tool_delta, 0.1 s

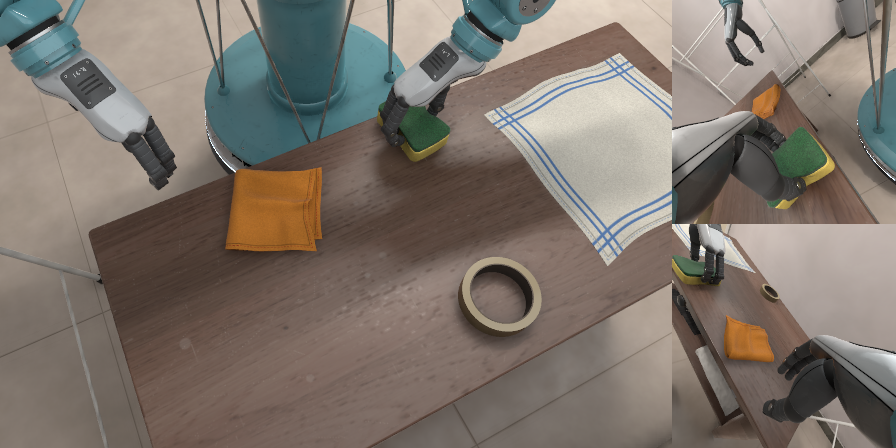R -223 493 345, 0 100 0, 73 0 -68, 44, tips 15 18 125, 21 76 126, 4 76 125. L 110 574 460, 0 100 0, 85 0 53, 44, tips 16 -15 124, 21 -73 125, 4 -76 125. Camera 1099, 0 89 46, 100 0 0

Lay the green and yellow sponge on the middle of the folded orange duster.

R500500500500500500501t500500500i500500500m500500500 L500500493500500500485t500493500i499505500m500504500
